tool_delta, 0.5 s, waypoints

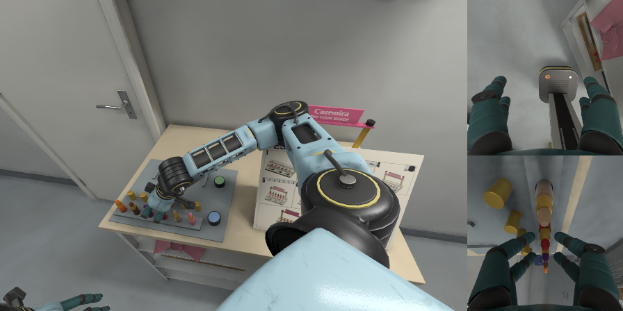R -246 535 302, -50 86 9, -18 -1 -98, 28, tips 19 -22 131, 19 22 131, -19 22 131, -19 -22 131. L -350 547 12, 0 100 0, 64 0 77, 112, tips 19 66 131, 19 -66 131, -19 -66 131, -19 66 131. Base. Head -50 45. Camera 608, 0 70 71, 100 0 0

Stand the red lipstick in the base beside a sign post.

R500499502500500500472t500512499i500484497m500485498r500516498 L500500500 B500500500
